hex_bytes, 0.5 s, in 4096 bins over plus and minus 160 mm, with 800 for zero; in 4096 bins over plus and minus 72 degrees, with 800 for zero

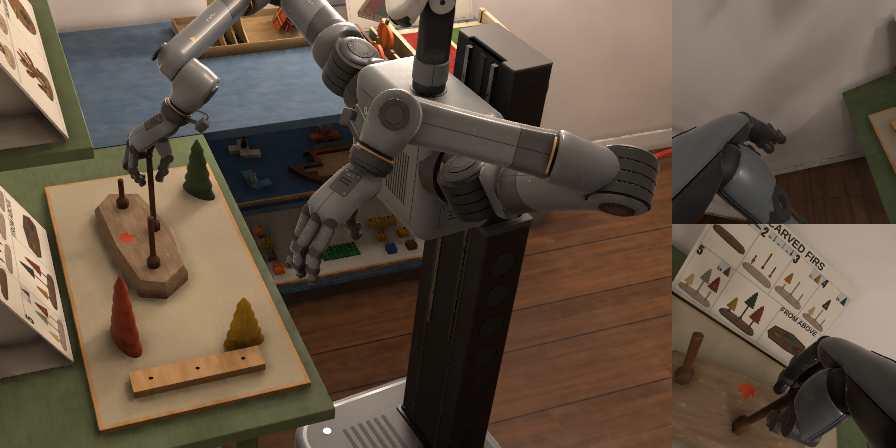R -319 1117 1650, 0 100 1, -97 0 -25, 18, tips 17 30 123, 25 64 125, 6 64 124, -13 40 66. L 32 880 1132, 0 100 0, 72 0 69, 96, tips 17 13 122, 29 -106 123, 6 -107 125, -18 -107 121. Camera 1297, 3 59 80, 100 -5 0

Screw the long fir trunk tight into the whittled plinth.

80480A7F97F77F5710D0C7F28018008008008008008008008008008007FF800800800800800000800800800800800800800800800800800800
